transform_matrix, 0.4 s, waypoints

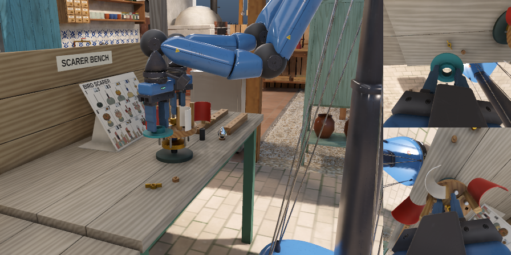R 532 130 192, 0 2 -100, 86 52 1, 19. L 530 370 205, 0 0 -100, -42 -91 0, 40. Base. Camera 241 1270 464, 20 -94 -27, -98 -20 -2
right matrix: -0.518 0.855 0.003 0.532 0.855 0.518 0.020 0.130 0.016 0.013 -1.000 0.192; gripper: 0.019
left matrix: 0.905 -0.425 0.000 0.530 -0.425 -0.905 -0.002 0.370 0.001 0.001 -1.000 0.205; gripper: 0.040
base: 0.000 0.000 0.000

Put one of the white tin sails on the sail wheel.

right matrix: -0.518 0.855 0.002 0.532 0.855 0.518 0.021 0.130 0.017 0.013 -1.000 0.192; gripper: 0.036
left gripper: 0.029
